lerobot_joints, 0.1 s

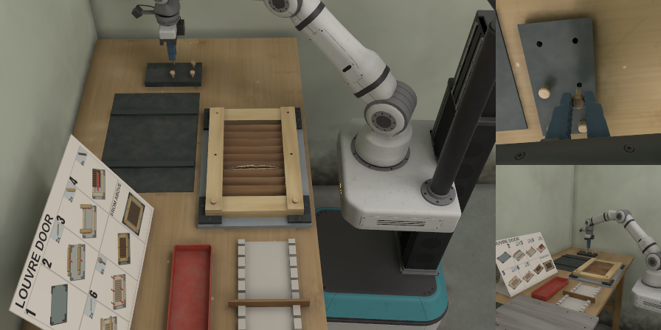R joints 23 45 65 0 71 -27, 674 -266 62, -1 0 -100, 6 -100 0, 13. Torso joints 380. Base. Camera 374 1135 1175, 3 -66 -75, -100 -5 0
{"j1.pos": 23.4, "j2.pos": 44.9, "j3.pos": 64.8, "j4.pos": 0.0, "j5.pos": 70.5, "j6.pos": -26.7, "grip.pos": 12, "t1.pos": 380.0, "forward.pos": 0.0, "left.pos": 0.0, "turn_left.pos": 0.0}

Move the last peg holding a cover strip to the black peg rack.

{"j1.pos": 23.4, "j2.pos": 45.0, "j3.pos": 65.0, "j4.pos": 0.0, "j5.pos": 70.3, "j6.pos": -26.7, "grip.pos": 0, "t1.pos": 380.0, "forward.pos": 0.2, "left.pos": 0.0, "turn_left.pos": 0.0}
